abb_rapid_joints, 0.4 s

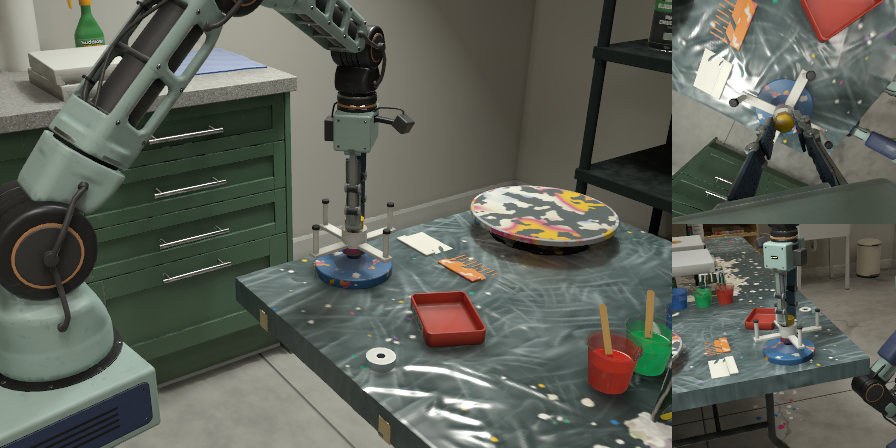R joints 9 37 24 84 -17 62 -107, 584 68 112, 0 -1 -100, -81 -59 0, 32. Torso joints 230. Camera -219 -735 592, 63 67 -40, 73 -68 1
MoveAbsJ [8.7,37.3,23.7,84.1,-16.5,61.9,-107.4], vmax, fine, tool0;
g_MoveTo 31.8;
Set_torso [230.0];

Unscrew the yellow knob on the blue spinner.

MoveAbsJ [13.4,38.8,31.2,84.3,-21.6,62.7,-144.2], vmax, fine, tool0;
g_MoveTo 46.1;
